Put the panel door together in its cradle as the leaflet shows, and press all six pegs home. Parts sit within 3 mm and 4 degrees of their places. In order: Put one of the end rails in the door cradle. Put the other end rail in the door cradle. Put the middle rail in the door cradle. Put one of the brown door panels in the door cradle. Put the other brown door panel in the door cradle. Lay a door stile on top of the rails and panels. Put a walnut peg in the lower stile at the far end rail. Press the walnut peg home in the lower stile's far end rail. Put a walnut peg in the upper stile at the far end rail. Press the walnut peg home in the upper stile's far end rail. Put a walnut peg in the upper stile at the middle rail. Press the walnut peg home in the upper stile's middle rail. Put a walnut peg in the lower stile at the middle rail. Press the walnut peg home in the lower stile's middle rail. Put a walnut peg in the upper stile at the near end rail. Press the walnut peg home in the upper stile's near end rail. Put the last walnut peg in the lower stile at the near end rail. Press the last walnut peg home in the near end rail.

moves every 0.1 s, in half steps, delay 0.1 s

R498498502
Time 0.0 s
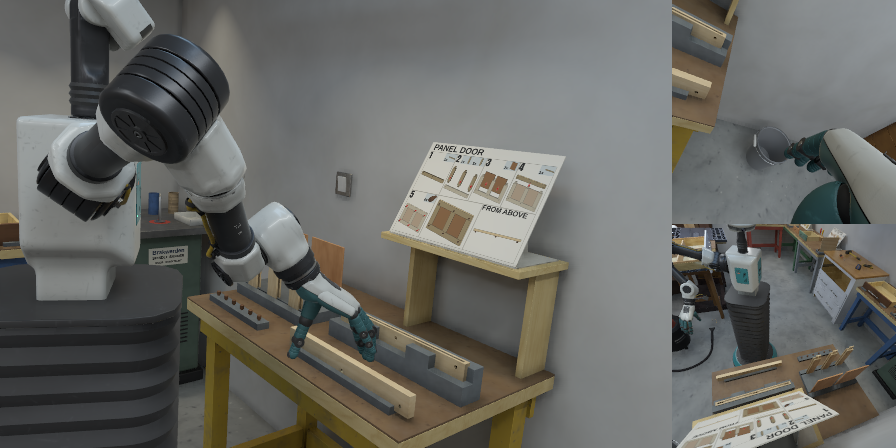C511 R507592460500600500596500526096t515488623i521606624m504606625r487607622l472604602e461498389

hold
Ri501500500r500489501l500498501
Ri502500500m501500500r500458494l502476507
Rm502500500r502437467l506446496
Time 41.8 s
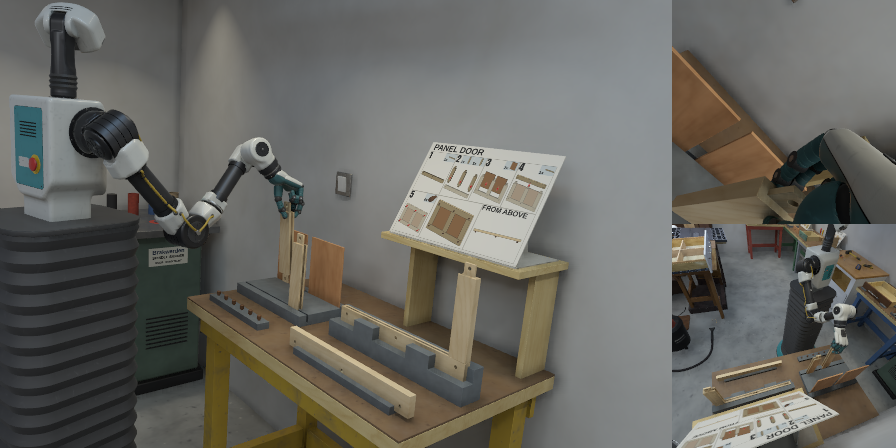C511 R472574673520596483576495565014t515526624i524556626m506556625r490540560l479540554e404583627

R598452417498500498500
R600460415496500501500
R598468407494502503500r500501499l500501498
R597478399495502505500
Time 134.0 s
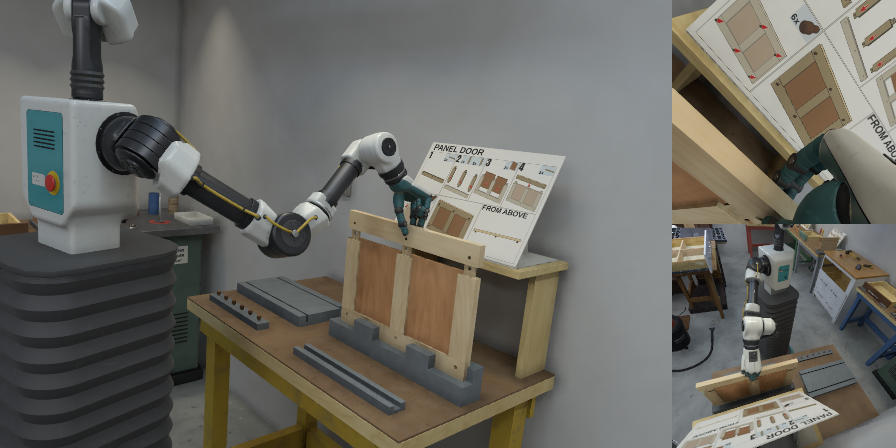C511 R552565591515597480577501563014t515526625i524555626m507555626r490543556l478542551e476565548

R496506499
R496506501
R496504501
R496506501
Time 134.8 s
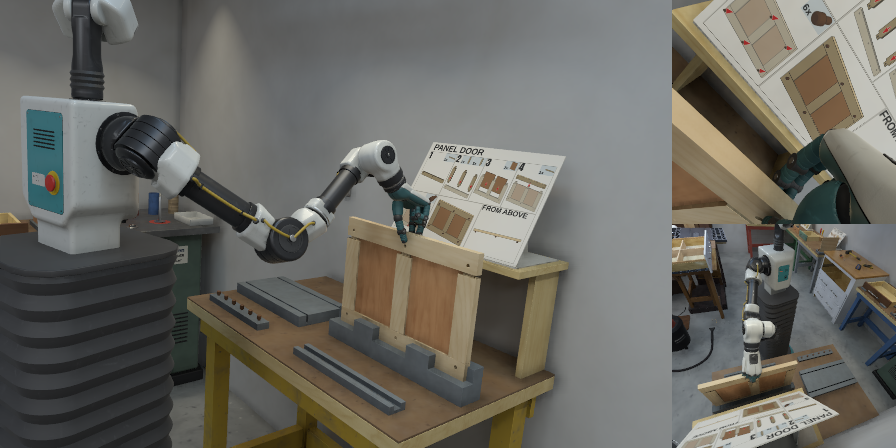C511 R552569591515597480577501564014t516526625i524555626m507555626r490543556l478542551e475567546

R498506498
R496506499
R496504499
hold
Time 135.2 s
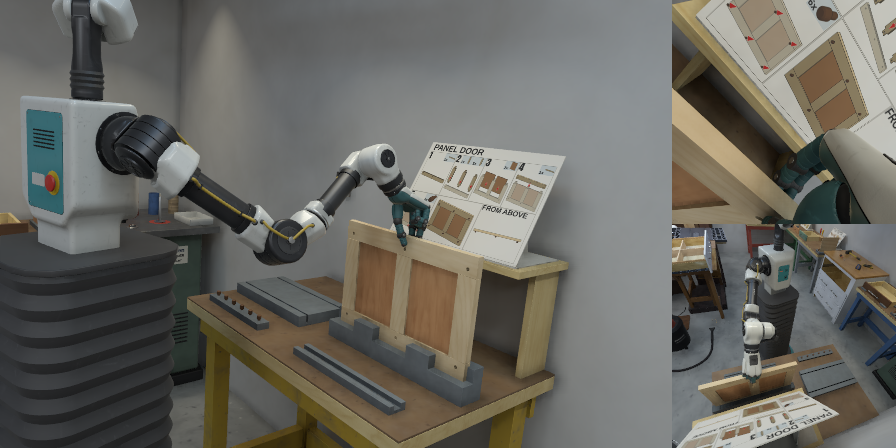C511 R552571591515597480577501563014t516526625i524555626m507555626r490543556l478542551e474568545

R498502498500500500500
Ri499492497
hold
Rt501514496i499494498m499494497
Rt500505499i499498499m499498499
R496500501t500499500i499501500m500501500
R496498501t500497500i500503500m500503500
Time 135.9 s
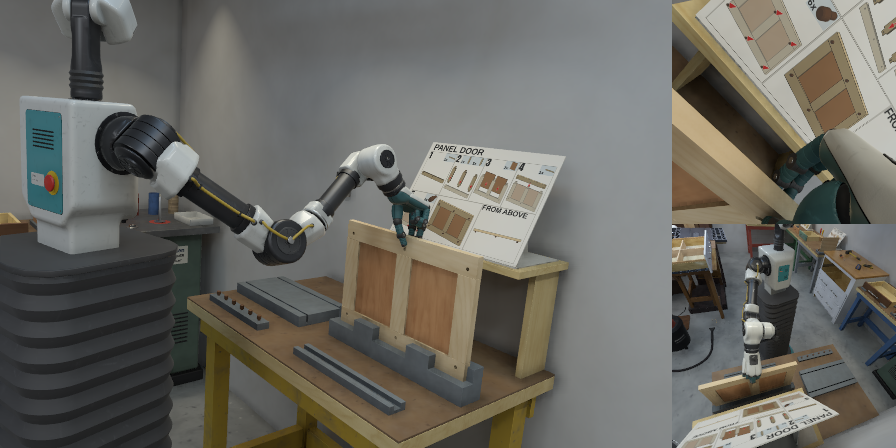C511 R552571591515597480577500563015t516525625i525555626m507555625r490543556l478542551e474568545

Rt500495500i500505500m501505500
R496494501t500488499i500517499m500519499r500499502l500499504
R494488501t500493499i499516499m500516499r500498506l500499503
R489468506t500500499m499511500r500500505l501498506
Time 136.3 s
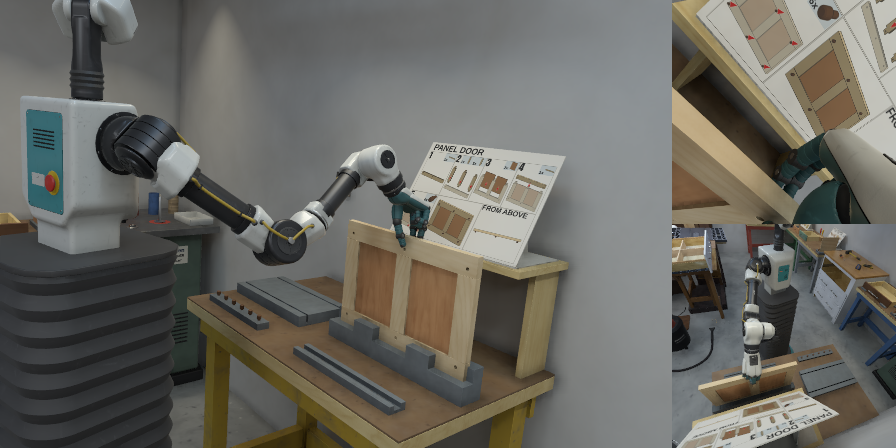C511 R552572591515597480577501563028t515519625i524562626m507563625r490542557l478541551e474568545

R482448511500496500500t500505500i499504500m499502500r500499503l500499503
R458440513498484500500r500500502l500500503
R433448513494468503500r500500502l500500502
R411478511492454503500r500500502
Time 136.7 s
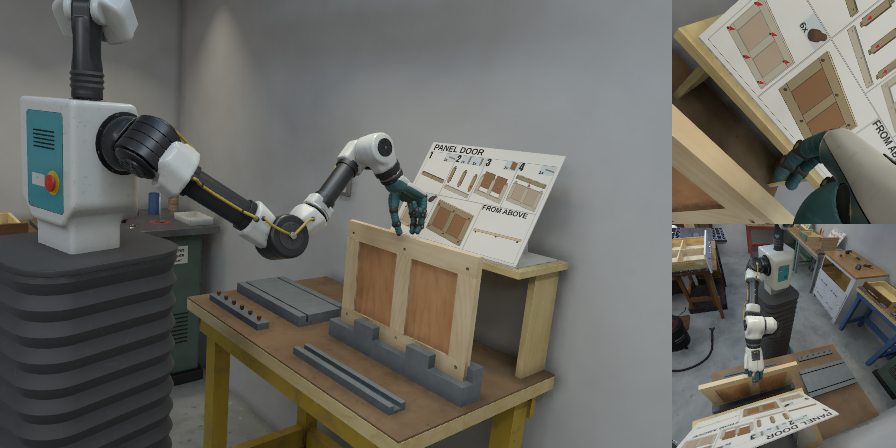C511 R548563593516597481574501567039t515520624i523574625m506573625r490541562l478540557e475566549

R396508511490444504500r500500502
R394540511491440506500r500500502l501500501
R395562515491438506500r500500502
R400582518491436508500
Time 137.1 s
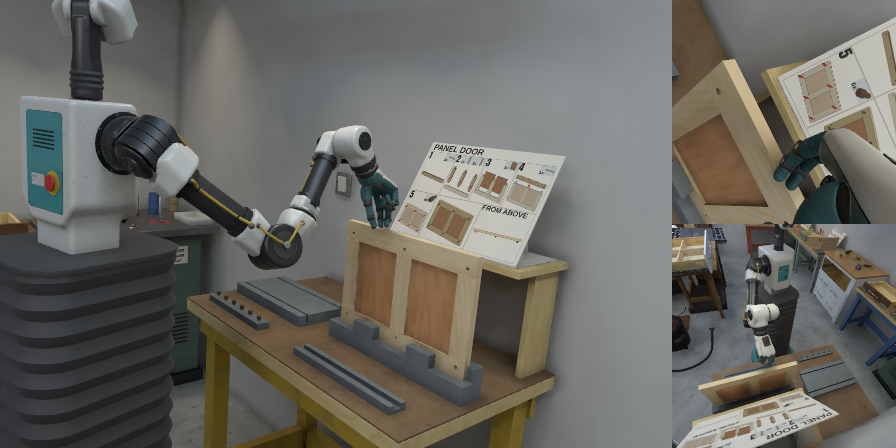C511 R529564595521596482545507589038t515520624i523573625m506573625r490541564l478540558e471572545

R400592522493436507500r500499501l500499501
R404598520495438509500
R406602517497440509500
R409606515500440510500
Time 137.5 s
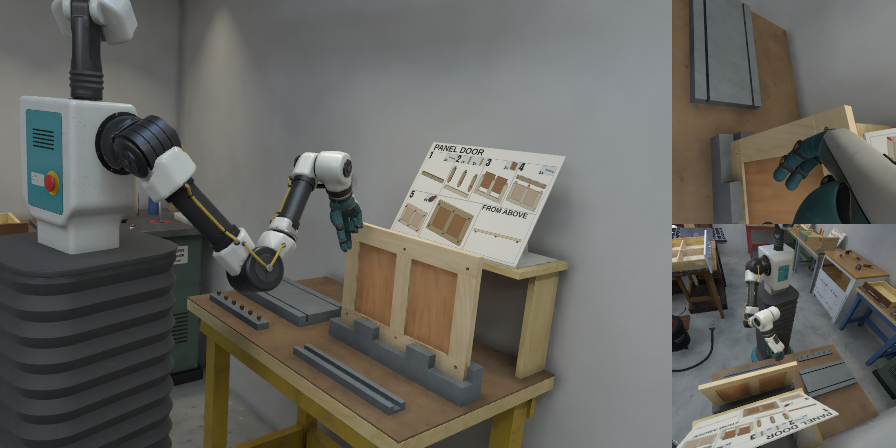C511 R510582600525596487502513599038t515520624i523573625m506573625r490540566l478539560e462584537

R411608514502442510500
R415606512502444510500
R417606514504444510500
R419602513508446509500
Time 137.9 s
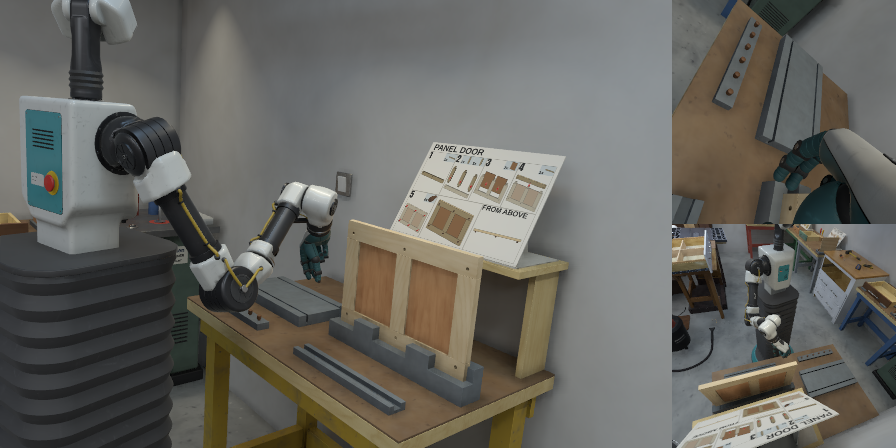C511 R491605603522597497460512591038t515520624i523573625m506573625r490540566l478539560e449593532

R421598511508450509500
R431584509508458509500
R440570508507464507500
R450556506507470507500
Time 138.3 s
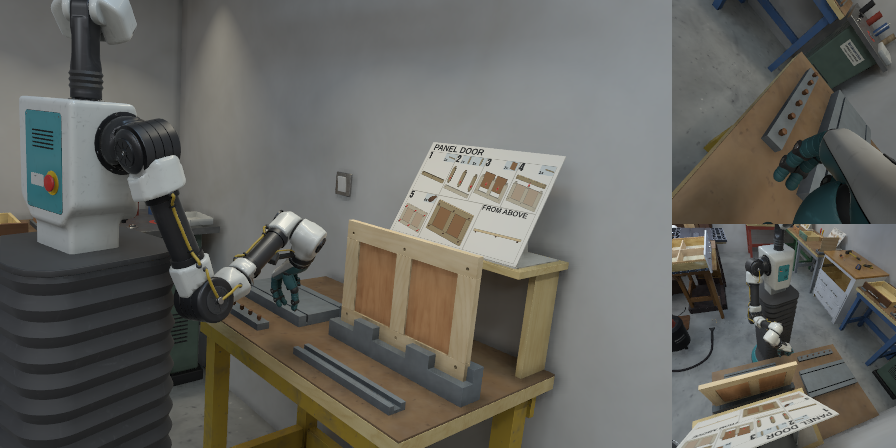C511 R475626606515598508430505571038t515520624i523573625m506573625r490540566l478539560e437599531

R461546506505476505500
R479524506503486504500
hold
R498496500
